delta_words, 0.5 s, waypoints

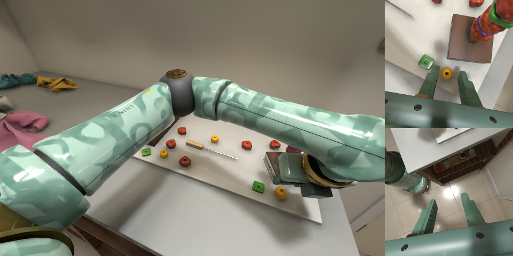R 517 157 46, -36 90 23, 55 0 84, 44. L 223 329 236, 6 90 43, 99 0 -13, 35. Base. Head 38 37. Camera 405, 0 60 80, 100 0 0

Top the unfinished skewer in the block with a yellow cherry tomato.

R right 0 L down 45 near 1 B500500500 E500500
